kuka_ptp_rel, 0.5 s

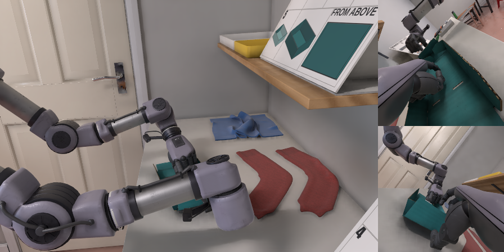R joints 42 13 58 85 -93 -79, 614 -155 59, 7 61 -79, 9 78 62, 41, tips 14 8 119, 24 85 120, 5 44 74, -11 40 66, -27 37 60. L joints 38 -12 67 36 -88 -81, 614 25 -3, 18 -18 -97, -1 98 -18, 0, tips 32 -78 95, 27 -114 119, 5 -40 64, -11 -37 58, -27 -36 55. Torso joints 363. Base. Camera 413 -789 490, 25 90 -35, 95 -29 -6

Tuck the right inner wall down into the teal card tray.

R: PTP_REL {A1 -0.02, A2 -1.64, A3 -3.31, A4 -1.52, A5 1.23, A6 -3.22}
R: GRIP(41.2)
R: SET_thumb({thumb_x 1.0, thumb_y 0.3, thumb_z -0.2})
